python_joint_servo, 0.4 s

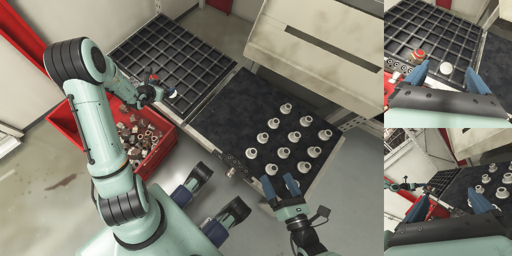R joints 11 25 -13 139 98 71 19, 300 -98 590, 52 82 -22, 72 -56 -40, 94. L joints 61 21 16 127 150 37 -3, 306 481 501, 70 24 -67, 34 -94 1, 88. Torso joints 23. Camera 43 39 1272, 26 26 -93, 70 -71 0
right.servo_j([0.200, 0.434, -0.228, 2.421, 1.705, 1.232, 0.335])
right.gripper.move(0.094)
left.servo_j([1.066, 0.374, 0.271, 2.212, 2.611, 0.638, -0.055])
left.gripper.move(0.088)
torso.move(0.023)

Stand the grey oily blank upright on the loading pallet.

right.servo_j([0.201, 0.436, -0.228, 2.420, 1.705, 1.232, 0.335])
left.servo_j([0.672, 0.424, -0.048, 2.128, 2.849, 0.526, -0.002])
left.gripper.move(0.087)
